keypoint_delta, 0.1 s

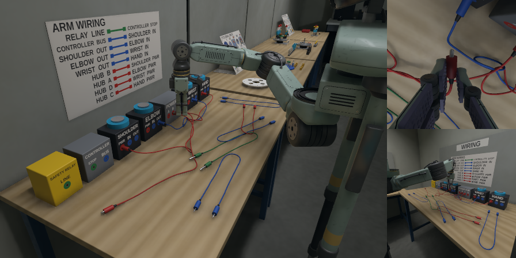R -48 436 1011, 0 100 -1, -3 1 100, 12. Base. Camera 547, 0 46 89, 100 0 0

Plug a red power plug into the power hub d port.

R525513561497500514507500490 B500500500
